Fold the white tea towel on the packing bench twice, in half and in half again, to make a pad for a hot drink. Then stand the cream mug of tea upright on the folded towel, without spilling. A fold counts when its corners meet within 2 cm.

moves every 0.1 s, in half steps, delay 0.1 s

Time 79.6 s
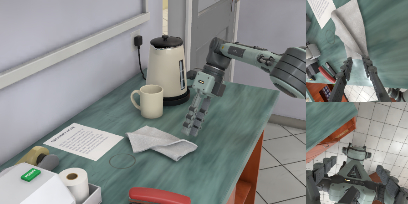C526 R652590541500600500595500531116e734550542 L524638489465589470557546569032e571572427

L421506489537450503500
L417506489536446501500e485524492
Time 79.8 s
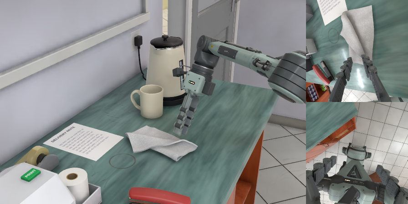C526 R652590541500600500595500531116e734550542 L517638488469592476543536583032e569574425

L417508489535444499500e483522499
L419508488535444499500
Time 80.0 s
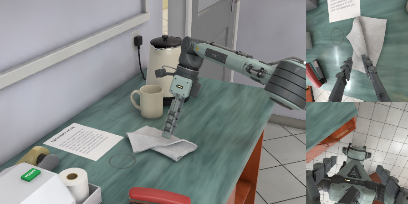C526 R652590541500600500595500531116e734550542 L507638487473595483525523594032e567577424

L423506489530448497500
L432506490526454496500
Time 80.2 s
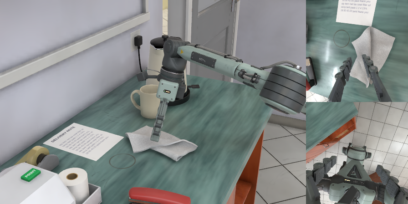C526 R652591541500600500595500531116e734550542 L498639486477597491504510599035e565580424

L450506493518466496500
L469504495512478498500
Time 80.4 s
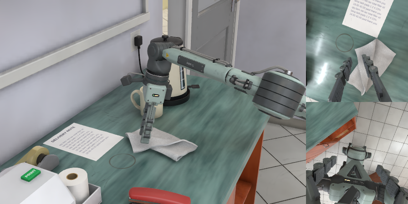C526 R651590541500600500595500531116e734550542 L491640485481598497486500599035e562583425

L485500498506490500500
hold
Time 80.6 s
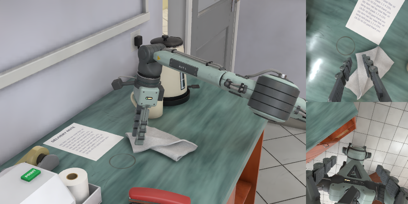C526 R651590541500600500595500531116e734550542 L487640484482598500477496597035e560585426

hold
hold
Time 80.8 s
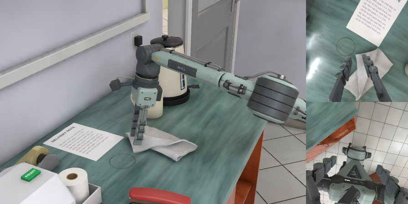C526 R652590541500600500595500531116e734550542 L486640484482598501476495597035e560586426

L498514501500504500500
L499528503500510500500
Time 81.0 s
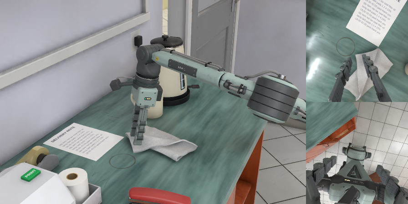C526 R652590541500600500595500531116e734550542 L486640484482598501476495597035e560585426

L499538503500510500500
L498540501498508501500
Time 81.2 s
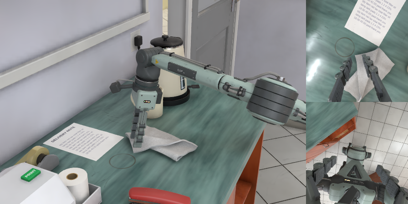C526 R652590541500600500595500531116e734550542 L486643484482598502479495598035e560587426

L500532500500506500500
L500520500500502500492
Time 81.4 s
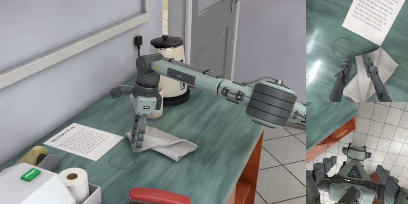C526 R652590541500600500595500531116e734550542 L486646484482598502482495598035e559588425

L499508503
L500506506500500500483
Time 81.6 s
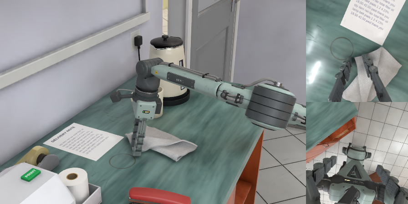C526 R652590541500600500595500531116e734550542 L486650484482598502483495598035e559589425

L499506509
L499506509500500500481
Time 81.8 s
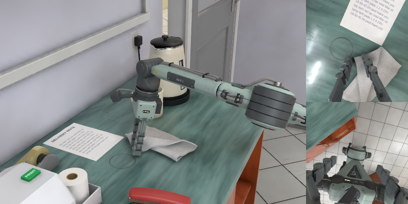C526 R652590541500600500595500531116e734550542 L486650485482598502483494598029e559589425

L498504507
L498504507497500499495
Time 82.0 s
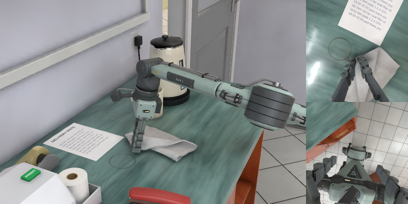C526 R652591541500600500595500531116e734550542 L486650486482598503483494598010e558590425

L498504507497500499495
L498504507500500500500
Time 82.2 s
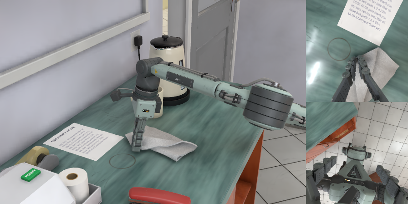C526 R652590541500600500595500531116e734550542 L486650487482598502484495598005e558590426

hold
hold
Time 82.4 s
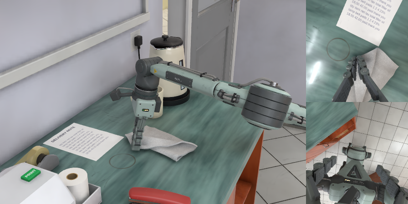C526 R652590541500600500595500531116e734550542 L485650488482598502483495598004e557590427

hold
L501502502500500500490
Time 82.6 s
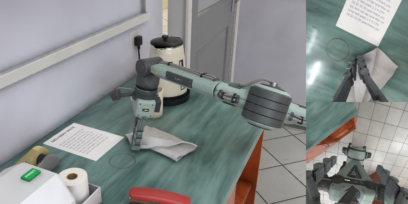C526 R652590541500600500595500531116e734550542 L485650488482598503484494598004e557590427

L501498502
L499494503
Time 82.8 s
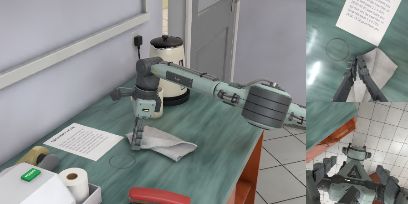C526 R652590541500600500595500531116e734550542 L486650488482598503484494598003e557590427

L500486506496504501500e499490511
L502478512494510502500e502486512
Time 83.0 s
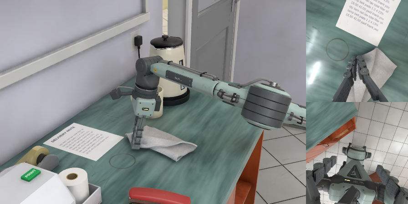C526 R652590541500600500595500531116e734550542 L485649488482598502484495599003e557590427

L505474517493516504500
L506476519492520507500
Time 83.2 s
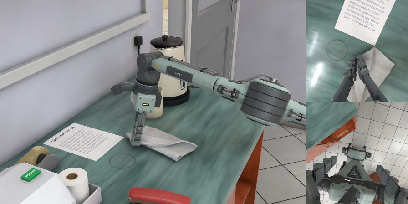C526 R652590541500600500595500531116e734551542 L486646490481598501489497599003e557588428

L505482517492518507500
L504488511493514504500
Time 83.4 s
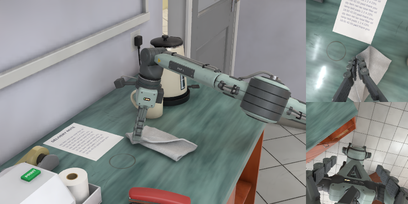C526 R652590541500600500595500531116e734550542 L487644492478598499496500600003e557587429

L502494506
hold
